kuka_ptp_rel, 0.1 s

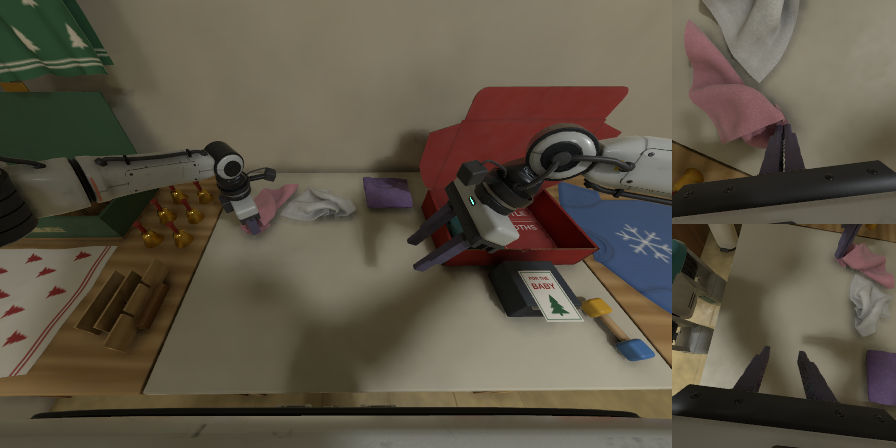R joints 101 63 -106 118 -73 62 -40, 399 -170 159, 1 42 -91, 100 -1 1, 51. L joints 84 35 -105 75 83 -69 -16, 569 243 26, 11 5 -99, -85 -51 -12, 4. Torso joints 345. Base. Head 0 50. Camera 147 0 550, 64 0 -77, 0 -100 0

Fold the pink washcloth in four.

R: PTP_REL {A1 -0.04, A2 -0.04, A3 -0.01, A4 -0.10, A5 0.04, A6 0.00, A7 -0.08}
L: PTP_REL {A1 1.15, A2 0.56, A3 0.94, A4 0.43, A5 1.07, A6 -1.58, A7 -1.45}
L: GRIP(5.5)
